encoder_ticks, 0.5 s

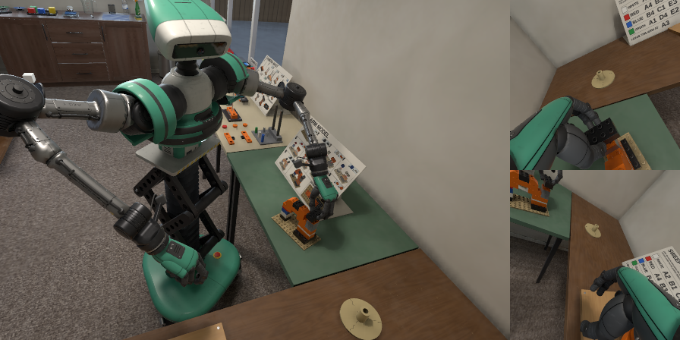R joints 29 119 -57 127 113 -17 -22, 339 -400 187, 0 0 -100, 93 37 0, 49, tips 15 15 125, 23 79 125, 6 79 125, -10 40 66, -21 39 59. L joints 75 44 -88 97 59 -44 41, 539 69 149, -4 -17 -98, -91 41 -4, 25, tips 15 -27 124, 24 -68 125, 7 -67 125, -10 -43 56, -22 -42 51. Torso joints 339. Base. Camera 649 -727 884, -34 72 -60, 86 50 11
2373,3402,1395,3489,3336,1854,1800,49,15,15,125,23,79,125,6,79,125,-10,40,66,-21,39,59,2896,2545,1047,3148,2725,1550,2515,25,15,-27,124,24,-68,125,7,-67,125,-10,-43,56,-22,-42,51,339,0,0,2048

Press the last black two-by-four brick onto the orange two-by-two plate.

2373,3402,1395,3489,3336,1854,1800,50,15,15,125,23,79,125,6,79,125,-10,40,66,-21,39,59,2891,2544,1045,3146,2716,1553,2518,10,18,-56,113,22,-54,120,5,-52,119,-11,-43,56,-21,-41,51,339,0,0,2048
